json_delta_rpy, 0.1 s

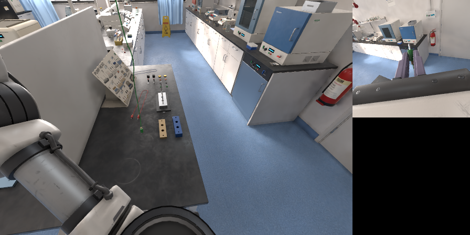R 740 63 802, 51 -85 -12, -86 -51 0, 11. Base. Head -8 44. Camera 251 -11 659, 71 -10 -69, -14 -99 0

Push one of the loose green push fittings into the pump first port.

{"arm": {"position": {"x": -17.1, "y": -17.1, "z": 4.2}, "rotation": {"roll": -1.5, "pitch": -0.8, "yaw": -0.6}, "grip": 0.00}}
